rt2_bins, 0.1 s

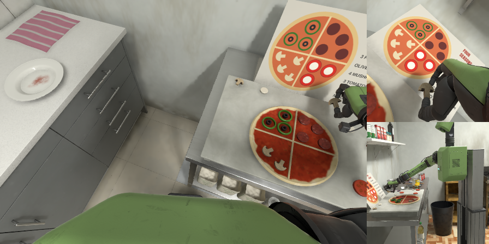R 496 -500 1012, 39 -16 -91, 91 -7 40, 18, tips 17 23 107, 17 69 108, 6 45 65, -10 42 58. Camera 114 4 1532, 47 3 -88, 7 -100 0

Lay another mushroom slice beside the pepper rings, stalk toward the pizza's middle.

0 128 133 128 127 131 141 246 128 128 128 128 128 128 128 128 128 128 128 128
